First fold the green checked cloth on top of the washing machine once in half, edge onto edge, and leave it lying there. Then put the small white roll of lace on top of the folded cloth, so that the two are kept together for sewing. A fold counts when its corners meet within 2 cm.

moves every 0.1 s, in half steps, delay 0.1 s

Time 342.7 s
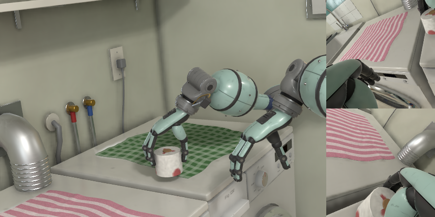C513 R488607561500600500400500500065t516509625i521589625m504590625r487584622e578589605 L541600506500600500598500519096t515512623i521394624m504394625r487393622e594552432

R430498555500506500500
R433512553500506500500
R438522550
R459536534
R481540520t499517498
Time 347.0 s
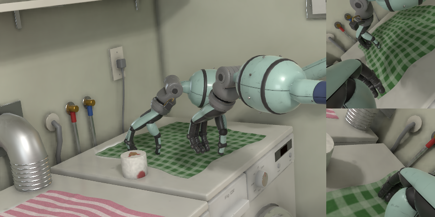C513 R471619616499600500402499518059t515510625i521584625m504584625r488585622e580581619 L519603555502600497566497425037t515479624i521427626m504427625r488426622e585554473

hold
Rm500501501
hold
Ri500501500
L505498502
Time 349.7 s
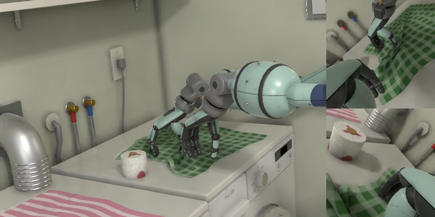C513 R489619611499600501400499506061t515508624i521584625m504584625r488585622e594589632 L512607559500600500570500428038t515479624i521427626m504427625r488426622e586556479

Rm500499500 L484560509502496504500
Rt501500500 L501548502
L508528498
Rt500501500
hold
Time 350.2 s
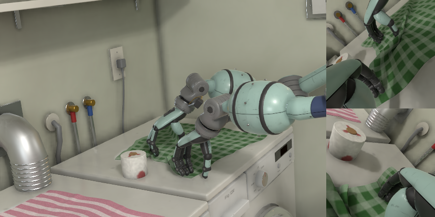C513 R489619611499600501400499506061t515508624i521584625m504584625r488585622e594589632 L508620561499600502571502430038t515479624i521427626m504427625r488426622e589563490

hold
hold
Rm501500501
Rt500501500 L509496495
hold
Rt500502500
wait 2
Rm500501500 L511500494
L511504494
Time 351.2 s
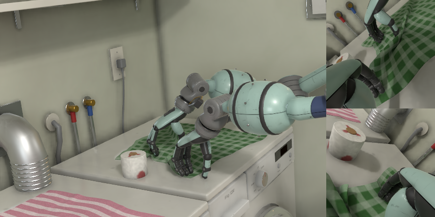C513 R489619611499600501400499506059t515510624i521584625m504584625r488585622e594589632 L508620561499600502571502430038t515479624i521427626m504427625r488426622e589563490

Rt501501500
L510504497
Rt501500500
hold
L511504496t500501501i500499500
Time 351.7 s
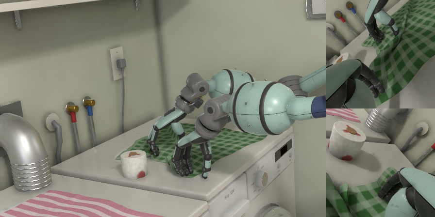C513 R489619611499600501400499506059t515510624i521584625m504585625r488585622e594589632 L508620561499600502571502430037t515479624i521427625m504427625r488426622e589563490

Rt500499500 L519504494
L529506491e495506482
R509506500i500501500 L542506489499502498500t501504501e495504466
R513506499 L549506485t502506501
R520506498 L551508486499502498500t502507501i500501500
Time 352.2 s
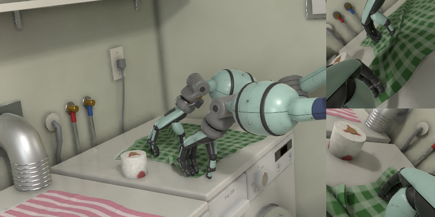C513 R490619611499600501400499506060t515510624i521584625m504585625r488585622e594589632 L513620560499600501571502429034t514476624i521426625m504427625r488426622e587563483

R526506497m500499501 L551508486497502499500t502507501
R530506500 L550508486t502508501
R528506501t501499501 L542508489499502498500
R519506501m500498500 L528508494t502507500
L514508497t500499499
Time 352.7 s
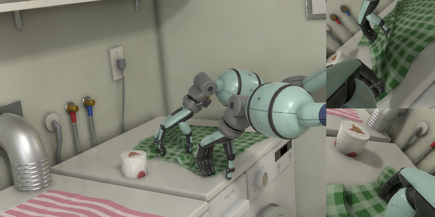C513 R495619611499600501400499506060t515510625i521585625m504585626r488585622e598590636 L523620556499600501570501428042t516484625i521426625m504427625r488426622e586563470

Lt499497499
Rt500498500 Lt499496500i500502500
L506506499
L506494499m500499501
Rt500498499 L503480501496502497500
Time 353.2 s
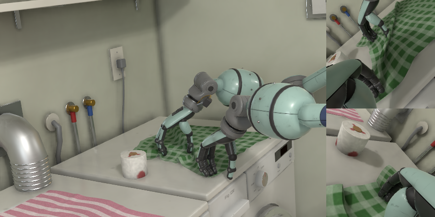C513 R495619611500600500400500506060t516510625i521585625m504584625r488585622e598590636 L524620556499600501570501428039t515480625i521426625m504427625r488426622e586564469

R504506500t500501500i500498500m500499500r500497500 L489466508495506496500
Rt500507500i500495500m500497500r500493500 L479462516495510496500i500499500
Rt500509500i500494500m500496500 L485472515496508497500
Rt500507500i500496500m500497500r500495500
Ri500497500m500497500r500496500
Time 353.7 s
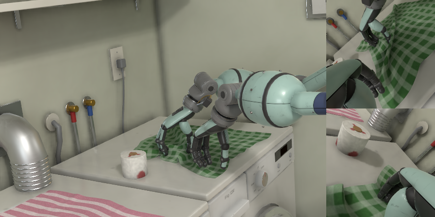C513 R496619611500600500400500506052t515513625i521580625m504581625r488579622e598590636 L520613558502600497566497425039t515480625i521427625m504426626r488426622e586560476

Rm500497500r500495500
Rt500502500
Rm500498500r500497500
Ri500498500r500498500
Rm500499500r500498500
Rt500501500m500499500 L500504500
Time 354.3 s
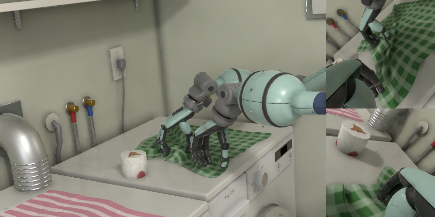C513 R495619611500600500400500506048t515515625i521578625m504577625r488573622e598590636 L520613558502600498566497425039t515480625i521427625m504426626r488426622e586559476

L494520497
Rm500499500r500499500 L491530496
L495530496
L502520499
Rr500499500 L506512499
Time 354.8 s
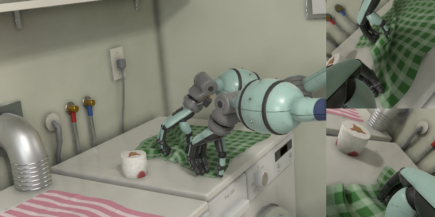C513 R495619611500600500400500506047t515514625i521577625m504576625r488572622e598590636 L518619558502600498566497425039t515480625i521427625m504426626r488426622e587562478

R507506501 L510508497
R513506499 L519508489m500500499
R521506497i500499500m500499500 L529508482e500506479
R527506495t501500500r500499500 L533508477499500498500e499506473
R530506493 L530510479503500501500m500500501e503514469
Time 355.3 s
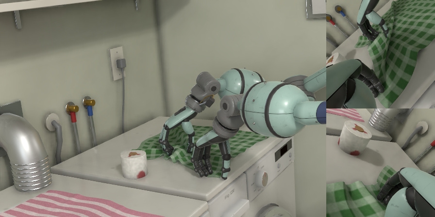C513 R498619610500600501400500506044t515517624i521577625m504576625r488571622e599591637 L521620556501600499566498425039t515480625i521426625m504427625r488426622e586563474

R530506493i500499500m500499500 L524514482513500511500i501502500m500500501e506526453
R528506494t500499500 L521516484520500519500e512538443
R525506495i500498500 L521518484525500521500
R523506496t500499500m500499500r500499500 L522520486528500521500
R520504498 L521520488529500523500i500502500
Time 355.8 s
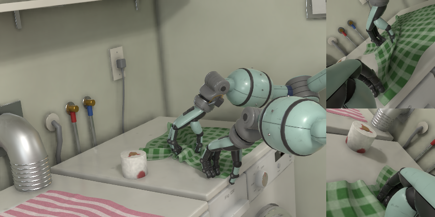C513 R504619608500600501400500506042t515518624i521576625m504575625r488570622e604592640 L525621553486598515564521426039t515480625i522426625m504426625r488426622e589569458

R515500499 L521520488527502524500
R511488499498502501500t500499500 L520520491527502524500m500502500
R503468501t500506500i500496500m500498500e476488490 L518520492529500523500i499502500m500503500
R492446502500500500500t501518497i500490498m500494499 L518520495529500523500m500504500
R476440502500498500500t503531492i500483496m500490498r500499500 L518518495529500523500
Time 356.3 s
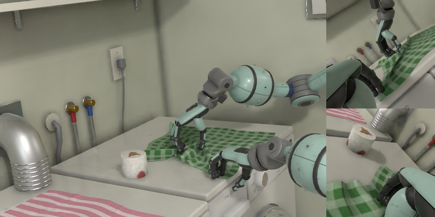C513 R506615608499600500400499507037t515520624i521573625m504573625r488569622e605591642 L527624551465585540556553436040t515480625i521426626m504424626r488426622e600589447

R457452501500494500500t503534488i499480494m500488497r500497500 L515518494529500523500m500504499
R443466500500490500500t499491503i500504502m500501501r500499500 L511518496528500526500m500504499
R436476499500488500500t498480506i500510503m500504502r500501500 L511518499528500526500i500503499m500504499
R434484500500488500500 L509514500526500522500
R432492501500490500500r500501500 L507500501521500518500
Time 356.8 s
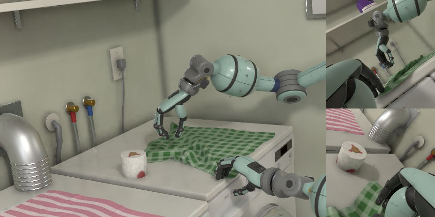C513 R492605608500600500400500499022t515530623i521567625m504568625r488568622e593585636 L529626550449562559541578453039t515480625i521426626m504426626r488426622e617610449

R450498500501494502500 L504492500513500511500m501504499
Li500501500
Li500499500m500498500
Li500498501
R497498499500498500500 L504494500
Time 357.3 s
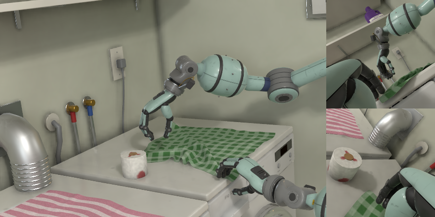C513 R483605608500600500400500496028t515525624i521568625m504568625r488569622e586582629 L529625550445554564535584459037t515480625i521428625m504429625r488426622e622614452

R467504498500494500500 L504486503501500502500
R439510497498492501500 L505478504t500497500i500503500m500502501r500502500
R435516497499492503500 L505480509t500494500i500506500m500504501r500505500
R451514497501494502500 L502488508t500494500i500507500m500505500r500505500
R477508499 Lt500494500i500507500m500506500r500505500
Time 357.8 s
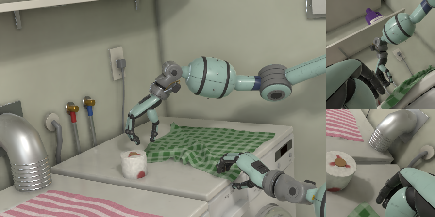C513 R471607608500600500400500490028t515525624i521568625m504568625r488569622e578577621 L529621551444553564535585460031t515476625i521431626m504430626r488429622e622614452

Lt500495500i500507500m500506500r500505500
Lt500495500i500507500m500505500r500505500
L504498500t500495500i500507500m500506500r500505500
Lt500495500i500507500m500506500r500505500
Lt500495500i500507500m500506500r500505500
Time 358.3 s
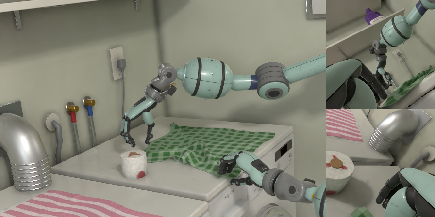C513 R469608608499600500401499489028t515525624i521568625m504568625r488569622e576575617 L529621552444553564535585460014t515469625i521441626m504438626r488437622e622614452

Lt499495499i500507499m500506499r500505500
Lt499494500i500508499m500506500r500505500
L506498503t500495500i500507499m500506500r500505500
L506496503t500496500m500505500r500505500
Lt500493500m500506500r500505500
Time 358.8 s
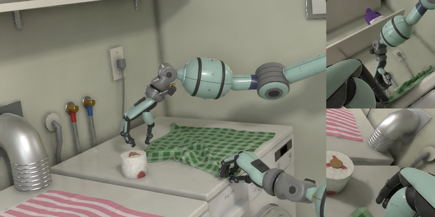C513 R469608608499600500401499490028t515525624i521568625m504568625r488569622e576575617 L529621552444553564535585460000t515463625i521450625m504448626r488445622e622614452

Lt500492499m500505500r500505500
Li500501500m500502500r500506500
Lt502480493i499510496m501505497
R503500494498492501500 Lt504467485i498518492m501509494
R499504482498478501500 Lt506460478i497524488m501512493
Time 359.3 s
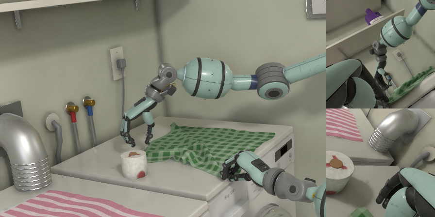C513 R469608608499600500401499489028t515525624i521568625m504568625r488569622e576575617 L530621552444553564535585460000t514460626i521450625m504450626r488452622e622614452

R496518472500470500500 Li497523488
R498534471500470500500
R502546478500478500500
R506548490500488500500
R511536496
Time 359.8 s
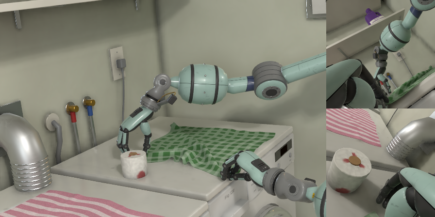C513 R466616602500600500405500467028t515525624i521568625m504568625r488569622e572573611 L529621552444553564535585460000t514459625i521451625m505451626r488453622e622614452

hold
R513504499t500501500i500501500r500498500
Rt501508499i500497500m500498500r500495500
Rt502514497i500493499m500496499
Rt502517496i500492498m500495498
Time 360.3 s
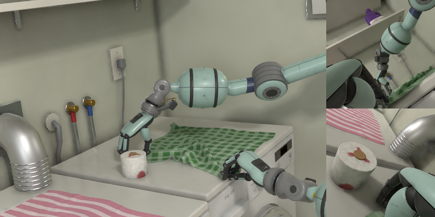C513 R466619602499600500406499466024t515529623i521567625m504567625r488566622e572573609 L530621552444553564534585460000t514459625i521451625m505451626r488453622e622614452

Rt502515495i500490497m500494498r500497500
R517502502t502519492i500487496m500492498r500497500
R518500504t502520491i500486496m500492498
R519498506i500489496m500493498r500497500
R518498504t502514494i499487496m500495499r500497500
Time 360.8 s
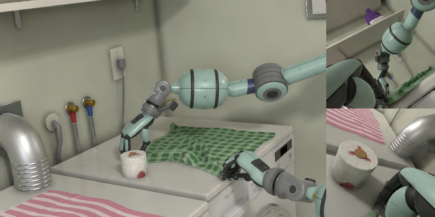C513 R466620602499600500406499466000t517550617i521558623m504557622r488561622e572574610 L530621552444553564535585460000t514459625i521451625m505451626r488453622e622614452

R517500502t502513493i499485495m500495499r500496500
R517500502t502514493r500496500
R518500504t503515492i499483494m500495499r500496500
R516500505500502500500m501495499r500497500
R516502505t503516492i498483493m501495499r500497500
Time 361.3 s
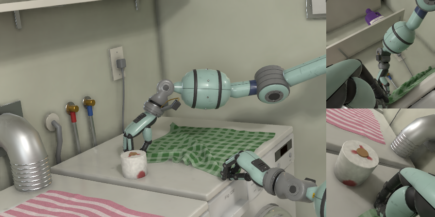C513 R468619603499600500406499466000t516552618i522557624m504552622r488556622e574576612 L530621552444553564535585460000t514459625i521451625m505451626r488453622e622614452

Rt503516491i498482492m501495498r500497500
R513502502t499486506i499502501m499504503r500498500
Rt499490506i498499501m499501503r500496500
Ri496499502m499500503r500495500
Rt500497503m500497501r500495500
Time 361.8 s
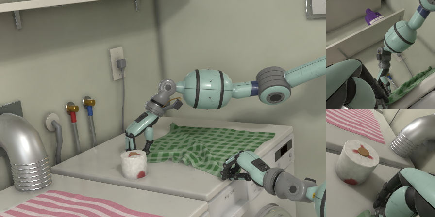C513 R469619603499600500406499467000t515544623i522556625m504553625r488551622e575578614 L530621552444553564534585460000t514459625i521451625m505451626r488453622e622614452

Rt500500501i499495500m500496500
R507498501500500500500t500502501i500494499m500495500 L502498499
Rt500503501i500493499
R507500501i500493498 L503498501
Rt501512495i499490496m501495497
